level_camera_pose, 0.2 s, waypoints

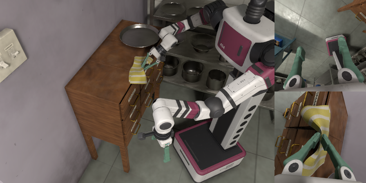R 16 897 1014, -72 61 -33, -69 -68 26, 2. L 75 882 474, 0 100 0, -38 0 92, 100. Camera 1818, -2 74 67, 100 3 0
R504724503428561467431432526002 L519721368500600500462500592100

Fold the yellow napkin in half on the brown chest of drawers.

R504723504428561467431432526000 L519720368
